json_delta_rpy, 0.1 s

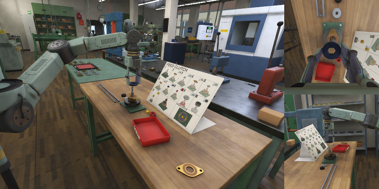R 766 158 1036, 0 0 -100, 100 7 0, 55. Base. Camera 406 -575 1304, 46 80 -39, 87 -49 4

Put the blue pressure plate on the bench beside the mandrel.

{"arm": {"position": {"x": -4.9, "y": -18.8, "z": -13.1}, "grip": 0.40}}
